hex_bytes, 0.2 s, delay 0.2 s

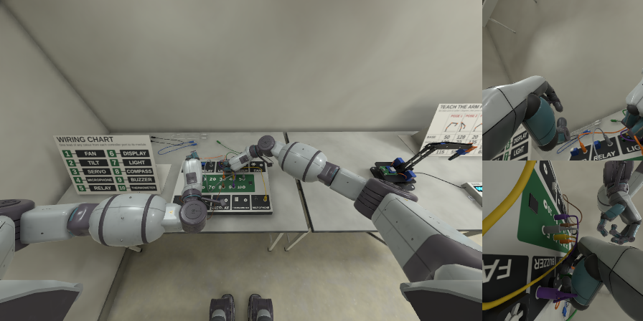R -76 686 539, -59 64 48, -70 -10 -71, 0, tips 19 46 132, 28 70 137, 8 56 79. L -193 547 423, -21 62 76, 16 79 -60, 6, tips 24 -40 133, 26 -77 135, 9 -54 92. Base. Head 0 51. Camera 741, 0 77 63, 100 0 0

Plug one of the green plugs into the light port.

7EA8037E7800800800FFF800800800800800800800800800800800800800800800F40800800800800800800800800800800800800800800
